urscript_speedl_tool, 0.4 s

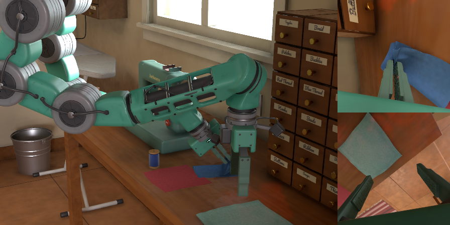R 161 489 1076, 0 100 0, 3 0 -100, 104. L 191 626 1509, 63 76 12, -76 64 -12, 6. Base. Camera 659, 0 29 96, 100 0 0

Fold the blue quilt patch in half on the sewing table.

speedl(in_tool([0.000, 0.000, 0.000, 0.00, 0.00, 0.00]), a=5) # right
rq_move(0) # right
speedl(in_tool([-0.001, 0.048, -0.063, 0.55, 0.00, -0.04]), a=5) # left
rq_move(255) # left
set_base([0.000, 0.000, 0.000])
